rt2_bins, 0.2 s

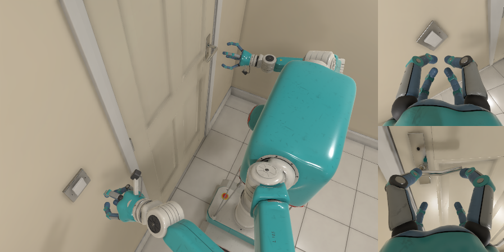R 422 -429 1040, 99 11 -5, -4 68 74, 93, tips 0 -53 123, 53 0 123, 0 53 123, -53 0 123. L 405 494 1239, 86 -1 -51, -1 -100 1, 24, tips 0 18 123, 19 0 123, 0 -19 123, -19 0 123. Camera 85 640 2009, 26 -50 -82, -89 -46 0

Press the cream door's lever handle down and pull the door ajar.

0 129 129 119 121 134 121 68 128 128 128 128 128 128 128 128 128 128 128 128 128 136 127 126 124 128 208 128 128 128 128 128 128 128 128 128 128 128 128
